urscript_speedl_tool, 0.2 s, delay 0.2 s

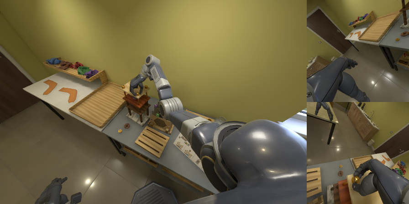R -111 475 546, 0 100 0, -98 0 -22, 18, tips 14 30 124, 24 63 126, 6 62 126, -10 40 66, -22 39 59. L -380 605 28, -9 99 10, 67 13 -73, 96, tips 15 12 123, 21 -106 124, 4 -106 125, -13 -107 122, -28 -104 102. Base. Head -26 46. Camera 860, 0 72 70, 100 0 0

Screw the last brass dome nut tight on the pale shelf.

speedl(in_tool([0.006, -0.003, 0.001, -0.01, -0.03, 1.21]), a=5) # right
rq_move(255) # right
set_thumb([0.005, 0.002, 0.002]) # right
set_index([0.000, -0.006, 0.000]) # right
set_middle([0.000, 0.000, 0.000]) # right
set_ring([0.000, 0.000, -0.012]) # right
set_little([0.003, 0.005, -0.012]) # right
speedl(in_tool([0.000, 0.000, 0.000, 0.00, 0.00, 0.00]), a=5) # left
rq_move(0) # left
set_thumb([0.000, 0.000, 0.000]) # left
set_index([0.000, 0.000, 0.000]) # left
set_middle([0.000, 0.000, 0.000]) # left
set_ring([0.000, 0.000, 0.000]) # left
set_little([0.000, 0.000, 0.000]) # left
set_base([0.000, 0.000, 0.00])
set_head([0.00, 0.00])
